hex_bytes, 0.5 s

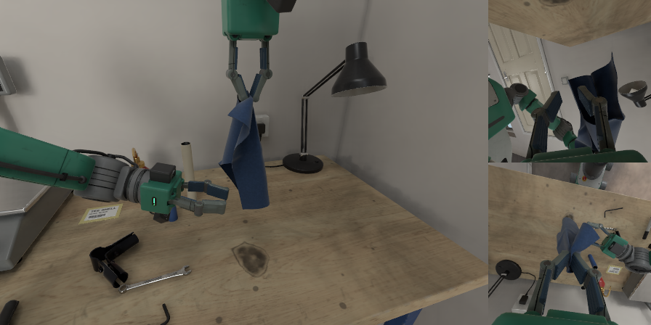R 8 58 368, 0 100 0, -97 0 -24, 3. L -42 240 334, 98 17 -5, 5 -1 100, 30. Base. Head -14 26. Camera 1319, 0 44 90, 100 0 0

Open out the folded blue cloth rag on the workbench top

8007FB801800800800FFF7FF7F99ED800800800BE4800800800800800
